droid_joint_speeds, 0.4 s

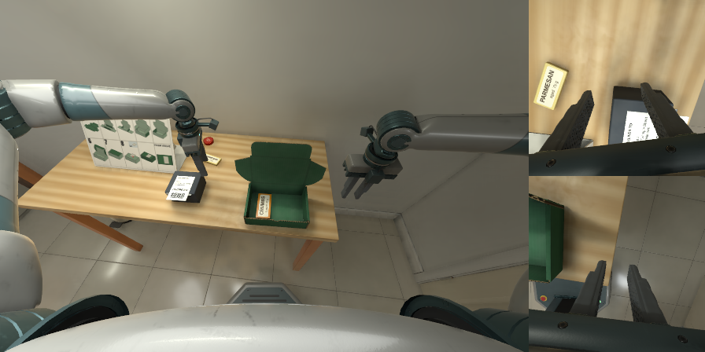R joints 99 60 -109 133 85 -79 77, 446 -290 972, 0 0 -100, -8 -100 0, 32. L joints 98 42 -113 104 92 -72 -19, 597 242 942, -1 0 -100, -98 -18 1, 70. Torso joints 758. Base. Head 0 52. Camera 131 0 1476, 61 0 -79, 0 -100 0

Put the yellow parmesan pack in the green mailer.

[-0.03, 0.00, -0.01, 0.00, -0.04, 0.02, 0.01, 0.75, -0.17, -0.19, 0.06, -0.62, 0.07, 0.00, -1.03, 0.45, 0.015, 0.000, 0.000, 0.000, 0.00, 0.00]
